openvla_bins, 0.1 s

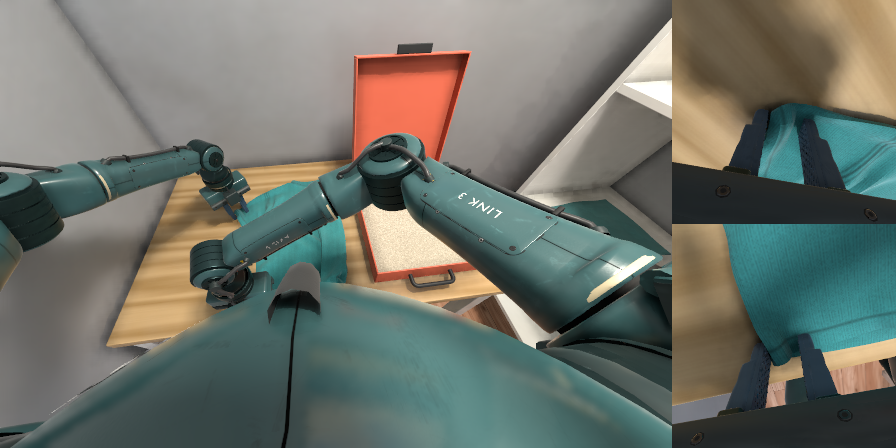R -177 186 512, 5 60 80, 99 -14 4, 27. L -294 -37 680, 1 57 82, 73 -57 38, 29. Base. Camera 534, 0 -60 -80

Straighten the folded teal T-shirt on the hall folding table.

130 128 127 128 128 128 39 129 127 129 128 128 128 45 128 128 128
